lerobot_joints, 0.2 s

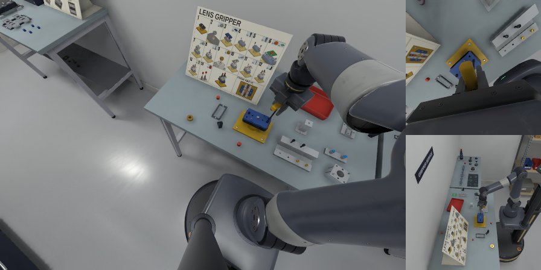R joints -18 13 96 0 70 44, 405 114 162, 1 0 -100, -43 -90 -1, 17. Torso joints 457. Base. Head 30 64. Camera -6 185 611, 38 22 -90, 50 -87 0
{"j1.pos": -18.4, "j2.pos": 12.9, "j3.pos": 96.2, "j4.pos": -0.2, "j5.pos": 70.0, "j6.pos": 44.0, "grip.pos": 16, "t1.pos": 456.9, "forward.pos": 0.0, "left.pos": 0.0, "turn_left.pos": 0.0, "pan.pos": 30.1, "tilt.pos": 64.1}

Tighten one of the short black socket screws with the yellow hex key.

{"j1.pos": -18.7, "j2.pos": 12.9, "j3.pos": 96.1, "j4.pos": -0.5, "j5.pos": 70.3, "j6.pos": 67.0, "grip.pos": 0, "t1.pos": 457.0, "forward.pos": 0.1, "left.pos": 0.0, "turn_left.pos": 0.0, "pan.pos": 30.0, "tilt.pos": 64.0}
